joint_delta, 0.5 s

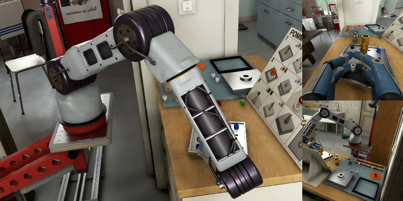R joints 49 59 86 39 100 -67, 696 -239 47, -1 95 -30, 100 1 -1, 0, tips 18 -5 146, 18 8 146, -18 15 147, -18 -13 147. Torso joints 403. Base. Camera 519 -952 600, 2 87 -48, 99 -8 -11

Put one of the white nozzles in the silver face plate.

R504506487497506502500t500502498i500496499m500493498r500507497 B500500500
